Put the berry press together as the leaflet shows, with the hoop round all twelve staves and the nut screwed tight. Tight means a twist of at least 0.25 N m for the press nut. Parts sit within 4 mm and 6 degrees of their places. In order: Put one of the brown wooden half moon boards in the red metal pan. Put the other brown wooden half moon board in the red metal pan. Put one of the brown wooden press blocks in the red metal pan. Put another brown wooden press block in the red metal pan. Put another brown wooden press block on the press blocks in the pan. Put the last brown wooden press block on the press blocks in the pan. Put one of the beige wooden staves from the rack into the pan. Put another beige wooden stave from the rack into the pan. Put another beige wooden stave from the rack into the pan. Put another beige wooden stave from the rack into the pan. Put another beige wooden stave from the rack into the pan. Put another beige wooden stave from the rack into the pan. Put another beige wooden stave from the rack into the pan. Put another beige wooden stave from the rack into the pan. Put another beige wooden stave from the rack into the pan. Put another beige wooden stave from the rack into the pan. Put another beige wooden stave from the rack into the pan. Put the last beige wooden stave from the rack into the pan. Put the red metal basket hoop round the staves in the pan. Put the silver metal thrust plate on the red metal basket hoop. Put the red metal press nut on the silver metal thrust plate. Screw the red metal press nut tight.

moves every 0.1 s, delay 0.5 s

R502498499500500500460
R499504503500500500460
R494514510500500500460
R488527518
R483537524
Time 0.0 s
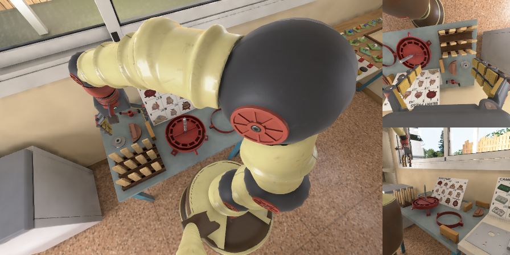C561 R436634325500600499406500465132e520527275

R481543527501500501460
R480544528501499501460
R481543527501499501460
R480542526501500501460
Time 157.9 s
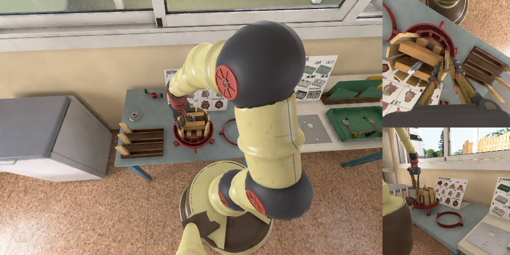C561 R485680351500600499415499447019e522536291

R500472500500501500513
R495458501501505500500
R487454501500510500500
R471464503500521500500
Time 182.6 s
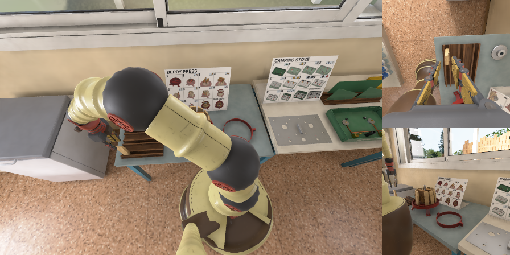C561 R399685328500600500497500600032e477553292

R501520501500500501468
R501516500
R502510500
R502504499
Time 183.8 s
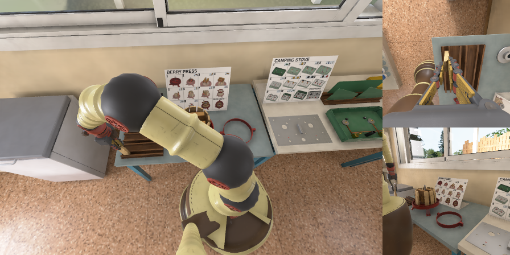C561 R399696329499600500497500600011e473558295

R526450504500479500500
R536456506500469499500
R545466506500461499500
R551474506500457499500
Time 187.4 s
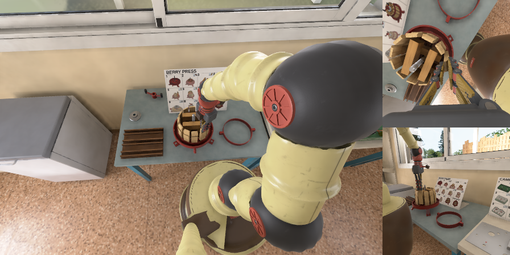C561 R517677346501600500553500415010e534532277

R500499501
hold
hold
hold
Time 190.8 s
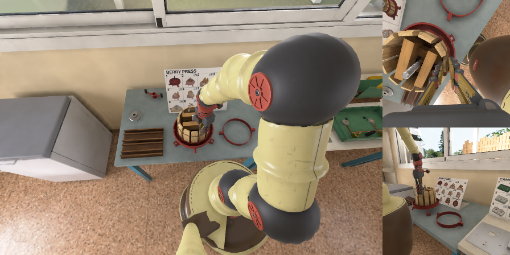C561 R516685346501600500553500415019e532535284

R501498499
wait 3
R501487499
R502474499500502500529
R507462502500510500500
R513461504500521500500
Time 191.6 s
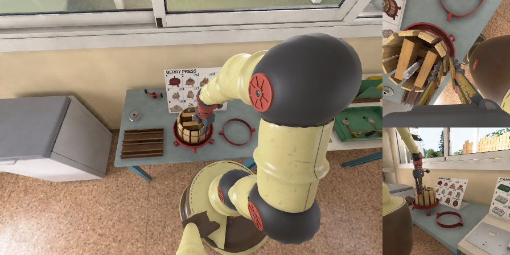C561 R516684346501600500553500415019e532535283

R520475509500532500500
R525493512499540500500
R527510513499544500500
R527517514500545500500
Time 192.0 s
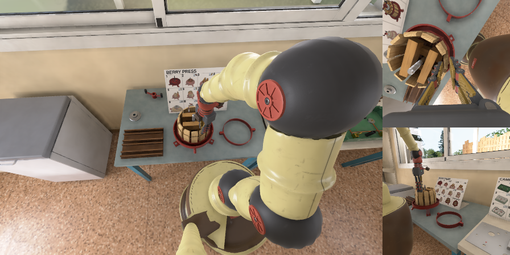C561 R517676346501600500549500413019e534532276

R528522513500545499500
R528525512500544499500
R527534511500543499500
R525542509500542499500
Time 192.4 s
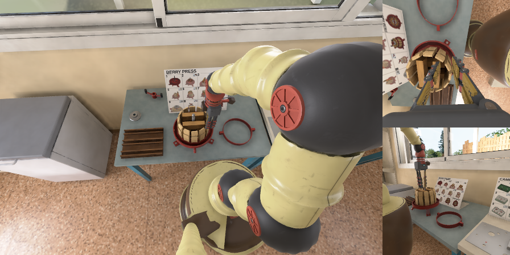C561 R525671350500600500498500400042e535531276

R524546509501541499500
R524546510501540499500
R522544509501537499500
R520542507501533499500
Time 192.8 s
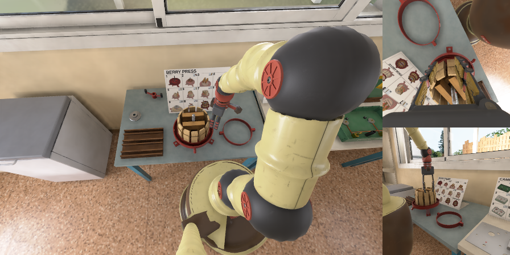C561 R535682355500600499439499421048e537535289

R515536506501524499500
R509530504501515499500
R505523502501508499500
R502516500501504500500
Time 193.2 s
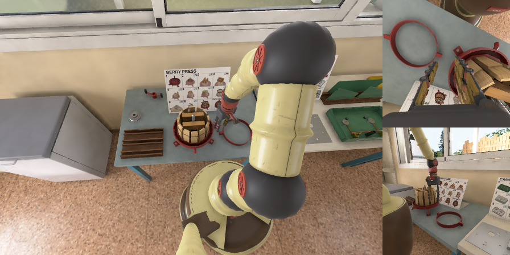C561 R544702359499600498406499466048e541544307

R501507500
hold
R500499499
hold
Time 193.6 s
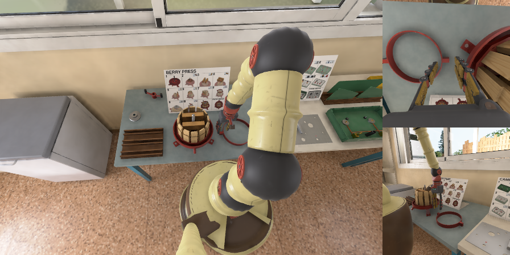C561 R548715361500600498400499492048e544553318

hold
hold
R499498499
hold
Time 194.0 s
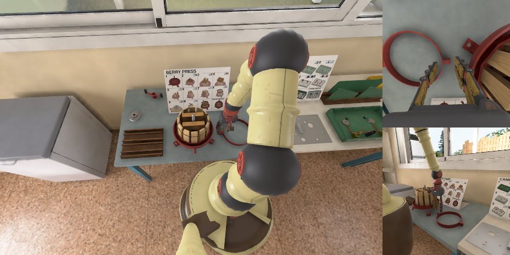C561 R548718361499600499400499493048e544554319

R499498500
hold
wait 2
R500508498
R500517498
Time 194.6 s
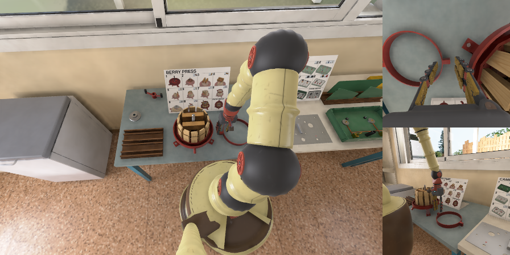C561 R548717362499600499400499493048e544554319

R500521498
R500519500500500500460
R500515499501500500460
R499510498501500500460
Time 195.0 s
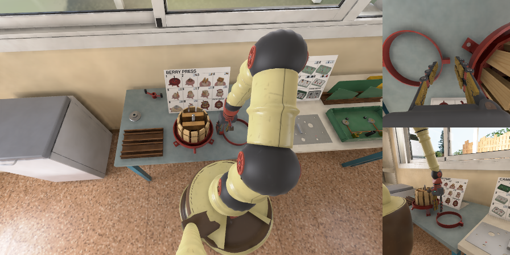C561 R548719362499600499400499493048e544555320

R500504500
hold
R500499499500500500460
R499498499500500500460
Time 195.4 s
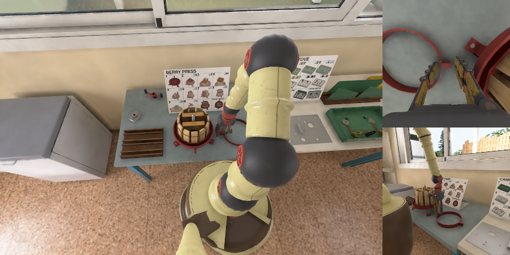C561 R548727361499600499400499493048e545561326

hold
hold
hold
hold
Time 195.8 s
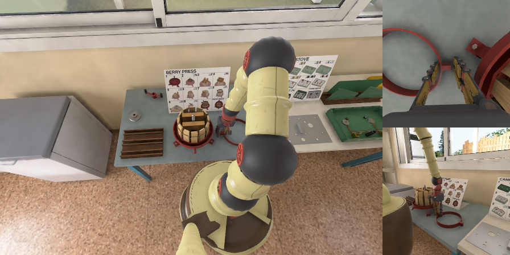C561 R548729362499600499400499493032e545562327

hold
R499486499
R498472500
R495456500
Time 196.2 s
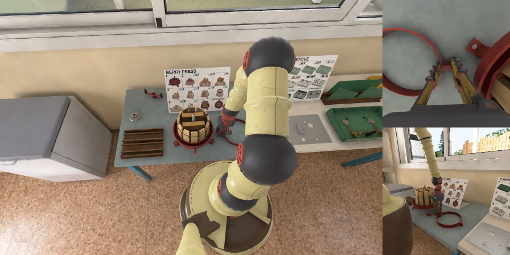C561 R548729362499600499400499493028e545562327

R492447498
R487443498
R484443498
R484444499
R484445500
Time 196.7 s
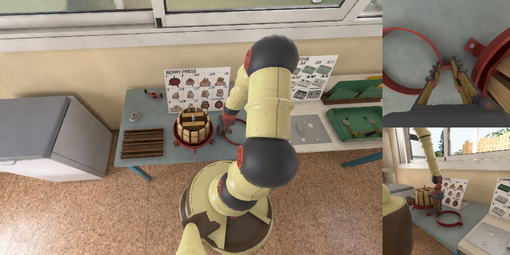C561 R547722361498600499400498493028e544556320

R482445500
R479445500500500499500
R472449500
R465456499
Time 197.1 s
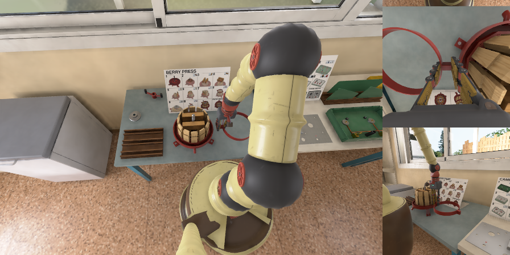C561 R542700361499600500400499493028e539542304

R457467500499500499500
R450478500500501499500
R445487500
R444492499500500500500
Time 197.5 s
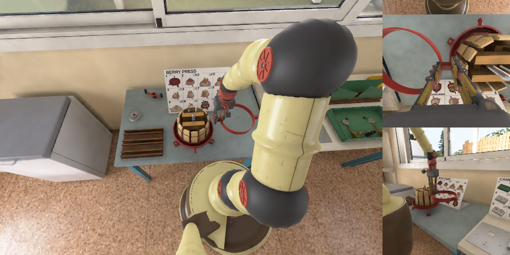C561 R534678361499600500400499494028e536534288

R443495498
R444498498500501500500
R448506499
R453513499
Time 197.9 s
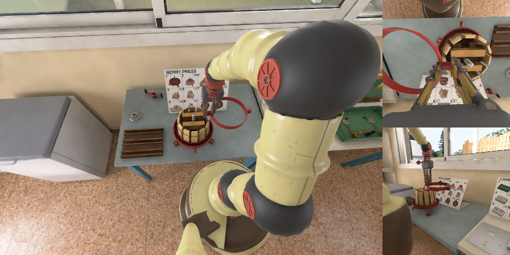C561 R515667362500600499400500495028e532532284

R462517499
R470514499501501500500
R480510499
R487506499
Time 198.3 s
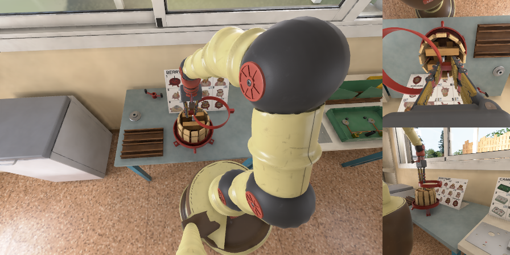C561 R492666361500600499400500496028e526533289

R494502499
hold
hold
hold
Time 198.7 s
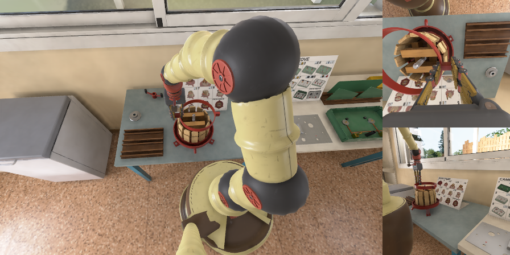C561 R477673361499600499400499497028e519536294

R501498500500500498500
hold
R502499499501499499500
R503499499502499500500
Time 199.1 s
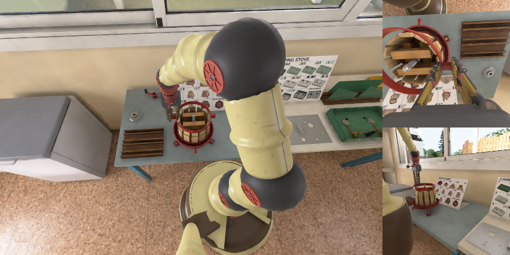C561 R474675361499600499400499497028e518537295

R504501498501499502500
R504502499500500503500
R504503500500500504500
R503502501500500505500
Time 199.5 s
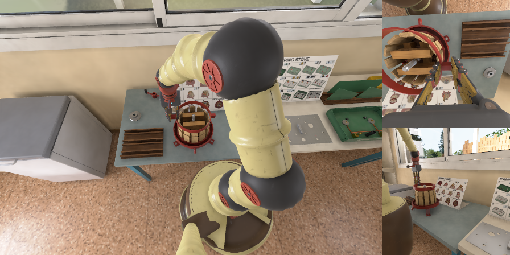C561 R474675361499600500400499496028e518537295

R503502500500500505500
R503500499
R503498499500500500500
hold
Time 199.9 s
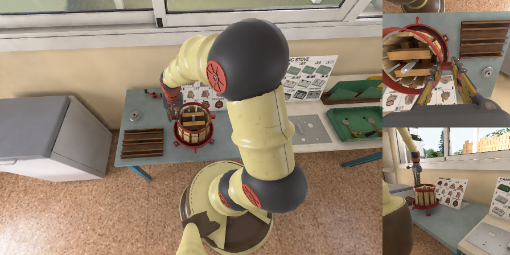C561 R475677361493600500400493496028e519537295

hold
hold
hold
hold
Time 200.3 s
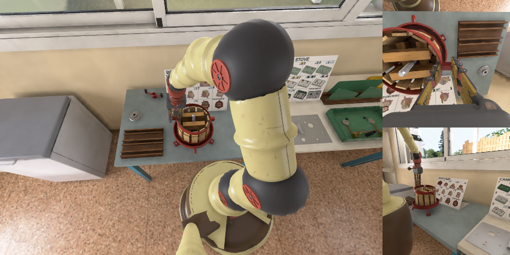C561 R476678361487599500401487496028e521537295

R503498499
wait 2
R502497499
hold
R501498499500500500514
R501498499500500500510
